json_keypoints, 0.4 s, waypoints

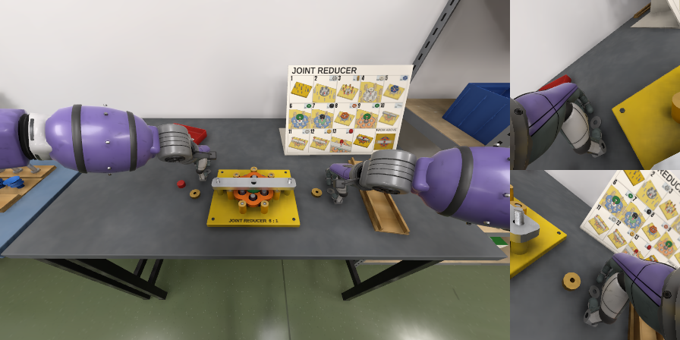R 506 -236 -2, 0 0 -100, 100 0 0, 20, tips 17 22 106, 17 72 107, 6 44 74, -10 40 66. L 593 165 -2, 0 0 -100, -100 0 0, 20, tips 16 -22 106, 17 -72 107, 6 -43 74, -10 -40 66. Base. Head 0 45. Camera 181 0 419, 71 0 -71, 0 -100 0
{"right": {"points": [506.3, -235.5, 117.8, 486.3, -235.8, -2.2, 526.6, -236.0, -2.2], "thumb": [16.9, 22.4, 106.4], "index": [16.8, 71.9, 107.4], "middle": [6.2, 43.6, 74.3], "ring": [-9.8, 40.1, 66.4]}, "left": {"points": [593.2, 165.7, 117.9, 572.6, 165.3, -2.1, 613.1, 165.4, -2.2], "thumb": [16.5, -22.0, 106.2], "index": [16.7, -71.5, 107.3], "middle": [6.3, -43.5, 74.3], "ring": [-9.9, -40.2, 66.0]}, "base": [0.0, 0.0, 0.000], "head": [-0.001, 0.785]}

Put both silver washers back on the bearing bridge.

{"right": {"points": [506.4, -235.2, 115.4, 487.3, -235.5, -4.7, 525.8, -235.7, -4.6], "thumb": [16.9, 24.4, 106.4], "index": [16.8, 69.7, 108.2], "middle": [7.0, 43.5, 74.5], "ring": [-9.8, 40.1, 66.5]}, "left": {"points": [593.6, 165.7, 114.2, 573.9, 165.4, -5.7, 612.7, 165.4, -5.8], "thumb": [16.5, -24.0, 106.2], "index": [16.8, -69.5, 108.0], "middle": [6.3, -43.5, 73.9], "ring": [-9.9, -40.3, 65.7]}, "head": [0.001, 0.784]}
